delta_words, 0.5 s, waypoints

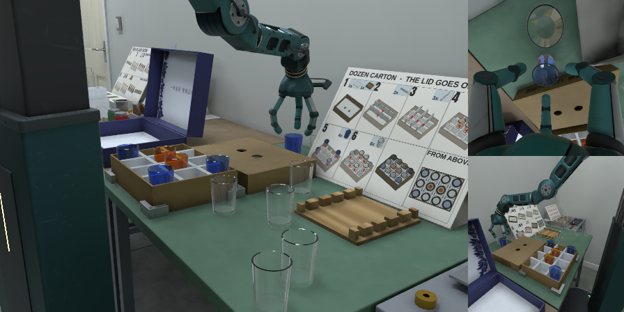R 171 269 1202, 0 100 0, -30 0 -95, 74, tips 0 -45 152, 39 23 152, -39 23 152. Base. Camera 363, 0 28 96, 100 0 0

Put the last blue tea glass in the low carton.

R down 22 away 1 tipaway 0 open 1t500500500i500500500m500500500 B500500500
